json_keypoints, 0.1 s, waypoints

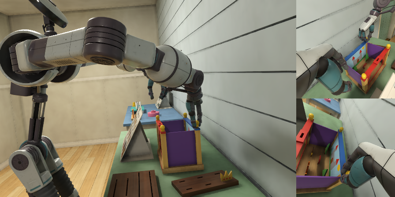R 730 -125 991, 0 -1 -100, 43 90 -1, 4, tips 22 44 153, 30 63 153, 6 73 155. L 584 215 1102, -13 -26 -96, -89 45 0, 38, tips 21 -29 153, 30 -87 154, 6 -87 155. Base. Camera 473 -1225 1252, 4 99 -11, 100 -5 -9
{"right": {"points": [729.8, -124.4, 1111.0, 724.9, -136.0, 991.1, 735.1, -114.4, 991.0], "thumb": [22.2, 43.8, 153.1], "index": [30.0, 62.9, 153.0], "middle": [5.6, 73.4, 154.6]}, "left": {"points": [599.7, 246.4, 1216.7, 558.2, 227.9, 1102.0, 609.8, 201.7, 1102.1], "thumb": [21.3, -28.7, 153.1], "index": [30.2, -87.0, 154.2], "middle": [5.6, -86.9, 154.5]}, "base": [0.0, 0.0, 0.000]}

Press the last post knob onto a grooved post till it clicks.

{"right": {"points": [729.5, -125.0, 1109.6, 725.5, -134.9, 989.6, 734.0, -116.8, 989.5], "thumb": [20.8, 48.0, 152.0], "index": [29.9, 63.7, 153.9], "middle": [5.9, 68.9, 152.8]}, "left": {"points": [600.0, 245.6, 1217.6, 558.2, 227.3, 1102.8, 610.8, 201.2, 1102.8], "thumb": [21.4, -28.8, 153.1], "index": [30.1, -87.2, 154.1], "middle": [5.6, -86.6, 154.5]}, "base": [0.3, 0.0, 0.000]}
